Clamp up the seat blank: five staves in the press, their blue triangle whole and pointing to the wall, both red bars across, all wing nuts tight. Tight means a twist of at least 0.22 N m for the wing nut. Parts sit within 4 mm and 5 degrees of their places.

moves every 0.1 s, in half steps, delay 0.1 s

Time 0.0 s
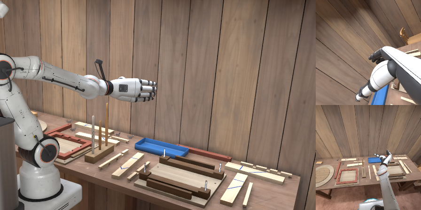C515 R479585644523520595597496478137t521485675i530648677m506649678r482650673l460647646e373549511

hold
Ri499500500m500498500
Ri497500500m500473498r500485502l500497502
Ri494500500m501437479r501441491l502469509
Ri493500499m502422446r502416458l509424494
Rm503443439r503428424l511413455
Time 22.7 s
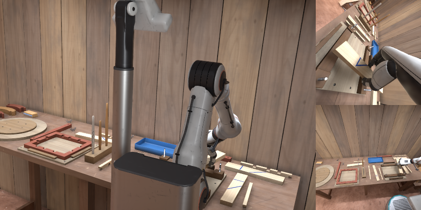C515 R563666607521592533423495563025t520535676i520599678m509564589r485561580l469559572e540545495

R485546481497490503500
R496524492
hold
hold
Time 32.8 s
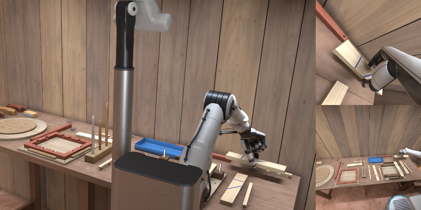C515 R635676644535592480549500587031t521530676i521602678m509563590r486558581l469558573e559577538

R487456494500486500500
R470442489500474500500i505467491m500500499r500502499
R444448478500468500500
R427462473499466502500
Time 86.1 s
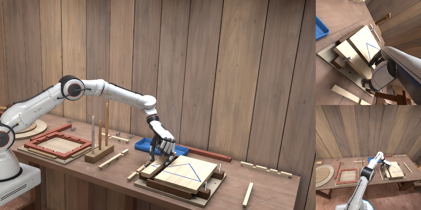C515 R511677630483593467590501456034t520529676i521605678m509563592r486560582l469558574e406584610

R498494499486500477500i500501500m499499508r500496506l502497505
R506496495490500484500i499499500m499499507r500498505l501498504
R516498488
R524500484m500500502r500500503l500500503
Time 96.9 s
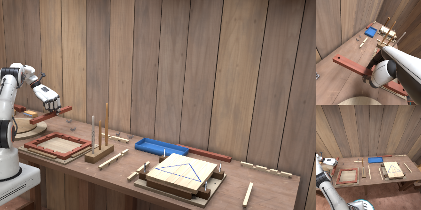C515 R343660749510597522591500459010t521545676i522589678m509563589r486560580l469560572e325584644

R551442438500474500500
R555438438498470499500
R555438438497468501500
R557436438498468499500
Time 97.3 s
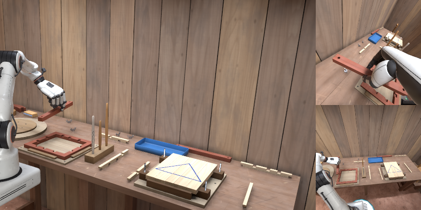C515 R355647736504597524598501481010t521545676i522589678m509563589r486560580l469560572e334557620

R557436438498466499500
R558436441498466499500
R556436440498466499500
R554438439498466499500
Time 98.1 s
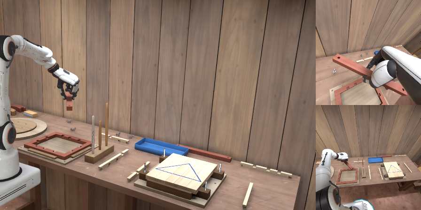C515 R378623712492597522595501531010t521545676i522589678m509563589r486560580l469560572e342542582

R553438439498468499500
R554438439499470497500
R557436438501470498500
R548446446500476500500
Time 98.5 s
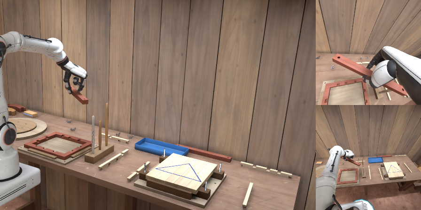C515 R390609699488597519584500554010t521545676i522589678m509563589r486560580l469560572e340541567

R537456455498482499500
R521474473498488499500
hold
hold
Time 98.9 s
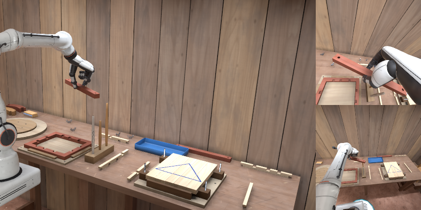C515 R398600690485597517575500566010t521545676i522589678m509563589r486560580l469560572e337542562

hold
R501498498t502534487i506466486m500501500r499501499
hold
B500498500
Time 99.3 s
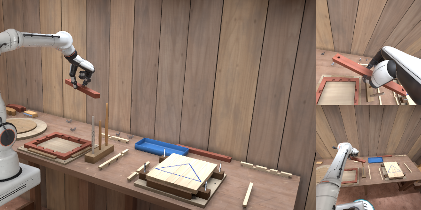C515 R398600690485597517575500566011t521545676i522589678m510564589r486561580l469560572e337542562

B500493500
B499485500
B499476500
B499468501
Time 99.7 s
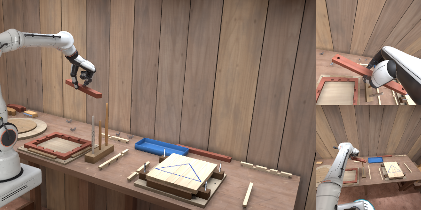C515 R400600689485597516575500566011t521545676i522589678m510564589r485561579l469560572e340542561

B499461501
B498454500
B498448500
B498442501
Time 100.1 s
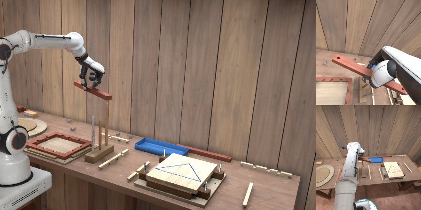C515 R415600681485597516575500566011t521545676i522589678m510564589r485561579l469560572e355542553

B497439501
B497435501
B497433501
B497431501
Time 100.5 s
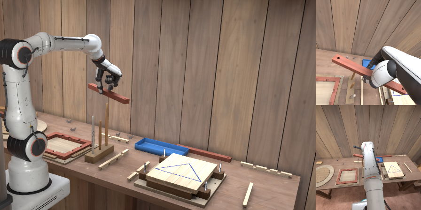C515 R442600668485597517575500566011t521545676i522589678m510564589r485561579l469560572e386542538

B497430500
B498430501
B498433501
B497437501
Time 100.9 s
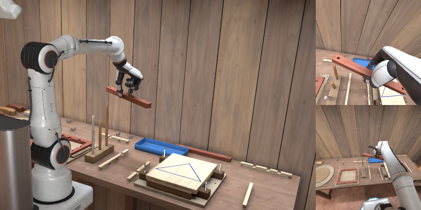C515 R466600656485597517575500566011t521545676i522589678m510564589r485561579l469560572e407542528

B497441500
B498445500
B498450501
B498458501
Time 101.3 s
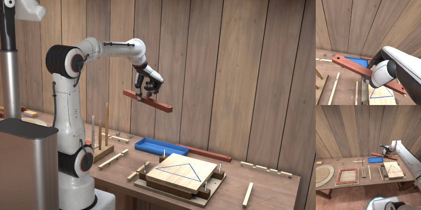C515 R490600644485597517575501566011t521545676i522589678m510564589r485561579l469560572e430542516

Rt504534487 B499464500
B499471500
B499479500
B500489500
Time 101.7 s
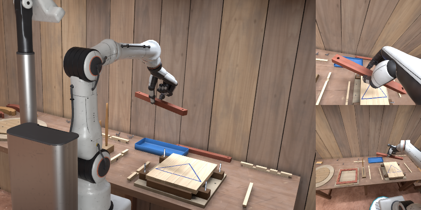C515 R505600637484597517575501567011t521545676i522589678m510564589r485561579l469560572e445542509

hold
R496498501499500497500
hold
hold
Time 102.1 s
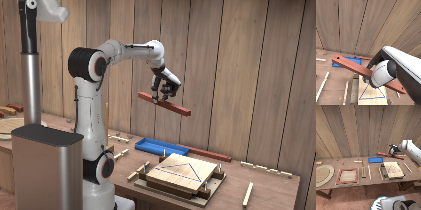C515 R507600636485597516575500567011t521545676i522589678m510564589r485561579l469560572e448542507

hold
hold
R505518483500498500500
R512542468500494500500
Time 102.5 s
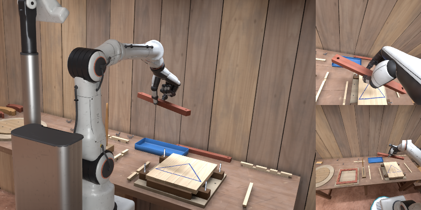C515 R507601636485598516574500567011t521545676i522589678m510564589r485561579l469560572e448542507

R519562453500490500500
R521570446499488497500
R522578444499488497500
R522582442499486497500
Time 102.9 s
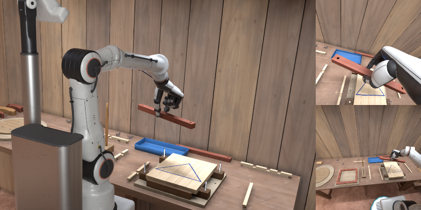C515 R512618624485598514568500573011t521545676i522589678m510564589r485561579l469560572e443542503

R522582442498486499500
R520576441498486499500
R522576442499486497500
R523574446499486497500t505533488
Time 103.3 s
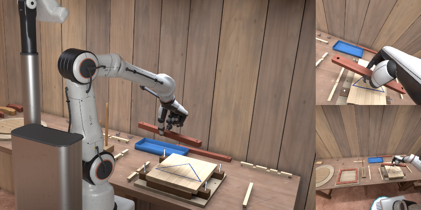C515 R516633613484598512560500580011t521545676i522589678m510564589r485561579l469560572e441543504

R523576446499486497500
R524582443499486497500
R523578446499488497500
R519576452499490497500
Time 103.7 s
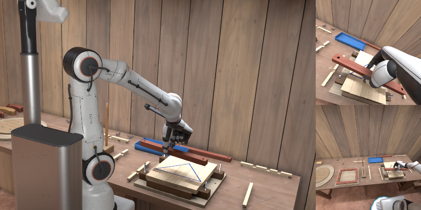C515 R522653600484598510550499586011t521544676i522589678m510564589r485561579l469560572e445542511

R511566464
R507554477498498499500
R503528490
hold
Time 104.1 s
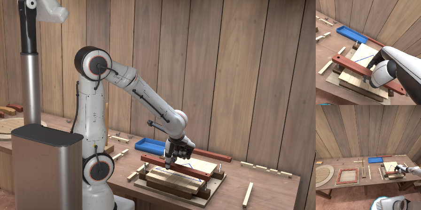C515 R524664594483598509548500588011t521544676i522589678m510564589r485561579l469560572e450541514

hold
hold
hold
hold
R499498502
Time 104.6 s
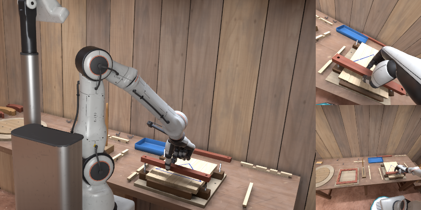C515 R524665594484598509548500588011t522544676i522589678m510564589r485561579l469560572e451541515

R497500501
hold
hold
hold
R503498499501496498500
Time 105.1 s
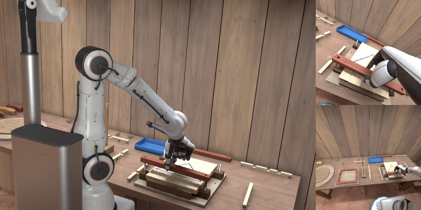C515 R523665595484598509548500588011t522544676i522589678m510564589r485561579l469560572e451541515

R503498499499494496500
hold
R500498500501500498500
hold
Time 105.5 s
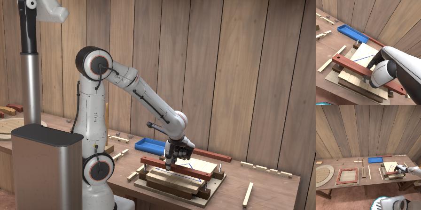C515 R524665595485599508546499589011t522544676i522589678m510564589r485561579l469560572e451541515

hold
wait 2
R501500498
R501504498
R500506500
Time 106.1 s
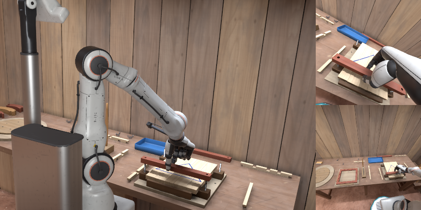C515 R524665594486599509546499589011t522544676i522589678m510564589r485561579l469560572e451541515

R498508499
R498510499
R500510500
hold
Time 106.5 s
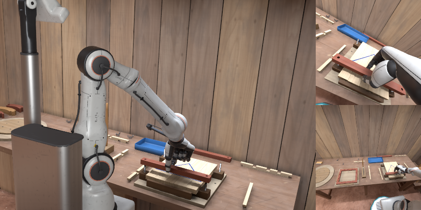C515 R524668595486599509546499589011t522544676i522589678m510564589r485561579l469560572e453541516

hold
hold
R501506498
R501516498
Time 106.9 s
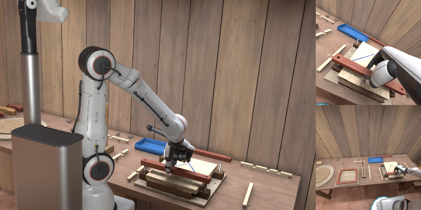C515 R524668595486599509546499589011t522544676i522589678m510564589r485561579l469560572e454541516

R501522498
R500520500
R500518500501500498500
R498516499
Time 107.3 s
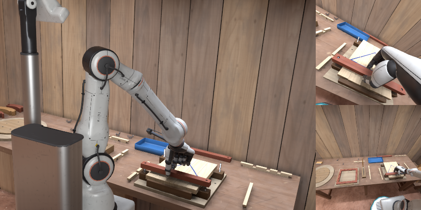C515 R524672595486599509546499589011t522544676i522589678m510564589r485561579l469560572e456541518

R498510499
hold
hold
Rt503526492i504474491
Rt501509498i501491498
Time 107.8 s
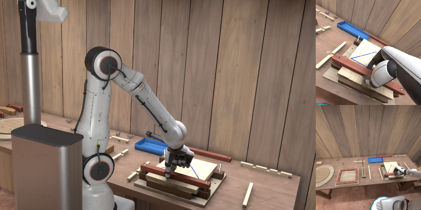C515 R524675595486599509546498589011t521544677i522589678m510564589r485561579l469560572e458542519

Rt500499500i500501500
Rt500499500i500501500
Rt500498500i500502500
Rt500498500i500502500
Rt500494500i500505500m500499502r500499502l500499502
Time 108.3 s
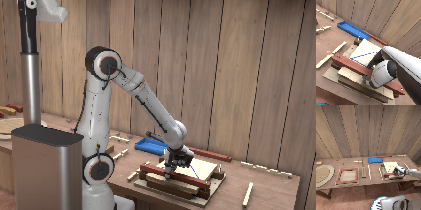C515 R524675595486599509546498589015t521542677i522592678m510564589r485561579l469560572e458542519

R501500498t500491500i500508500m500501505l500500504
Rt500493500i499506500m500500507r500497508l500498505
Rm499500508r500498505l502497508
Rm499499508r501496506l501498505
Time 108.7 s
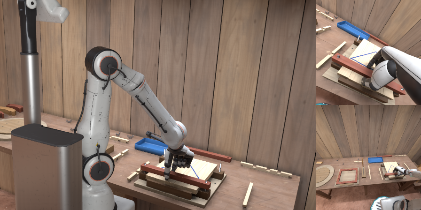C515 R524675594486599509546498589026t521534677i521599678m510564595r485558585l468558577e458542519

Rm500499504r501498505l501500504
R500496500m500500503l500500502
R499482502m500500503r500500503l500500502
R499466504r500501502
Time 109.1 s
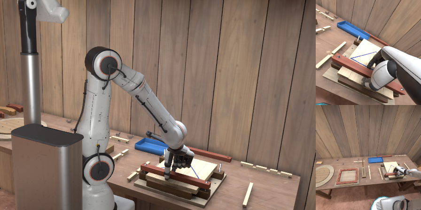C515 R524674594486599509546499589027t521533677i521600678m509563601r486556591l469557582e458542519

R501454509m500500503r500501502l501499501
R509454519m500500502r500501502l501499501
R524470545m500499502
R534490571499500502500l500499501
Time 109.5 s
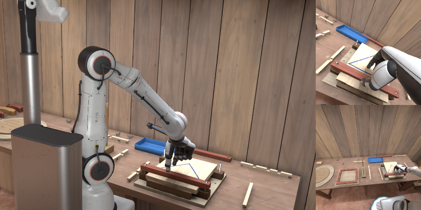C515 R526665598487599509546498589027t521533677i521600678m509562604r486557593l470556584e453541516

R543504585501500503500
R546508588501500503500
R547510590
R549510593504500501500
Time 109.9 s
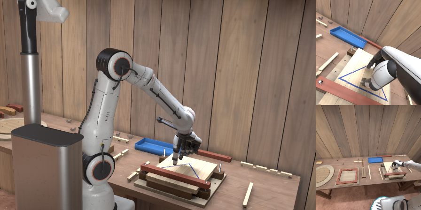C515 R535666617484598508546501589026t521533677i521600678m509562605r486557593l469555584e466543526

R549510593
R548510595504500501500
R546510594
R547510592504502499500
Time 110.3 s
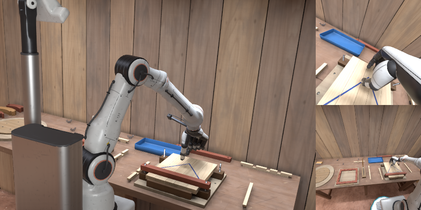C515 R546669640482598507545502589026t521533677i521600678m509562605r486557593l469555584e483552543

R549508593506502500500
R549506593506500502500
R549508593
R547510592
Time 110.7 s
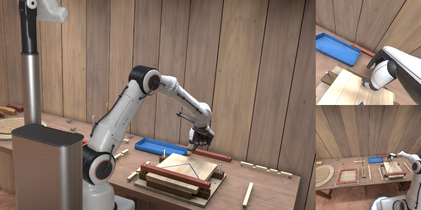C515 R555671658479598508545502589026t521533677i521600678m509562605r486557593l469555584e491561554

R549508591504502499500
R548508588
R543510585504500499500
R537512576504500499500
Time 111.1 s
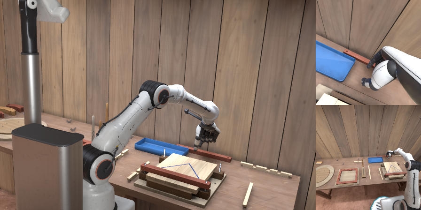C515 R566673678478597508545502589026t521533677i521600678m509562605r486557593l469555584e500577567

R532520560
R524532545504502499500
R513530527
R505514512
